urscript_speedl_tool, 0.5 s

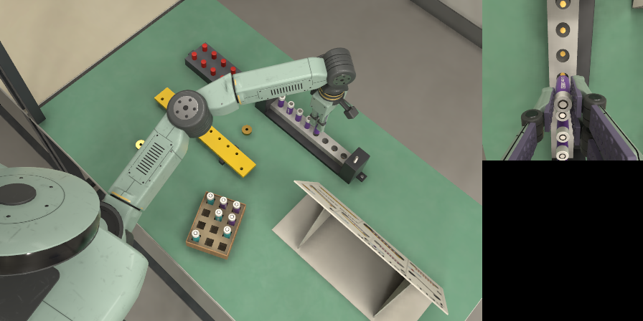R 260 1259 727, 0 100 0, -69 0 -72, 16. Base. Camera 1367, 3 90 43, 100 -3 0

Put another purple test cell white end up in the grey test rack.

speedl(in_tool([0.001, -0.001, 0.031, 0.00, 0.00, 0.00]), a=5)
rq_move(231)
set_base([0.000, 0.000, 0.000])
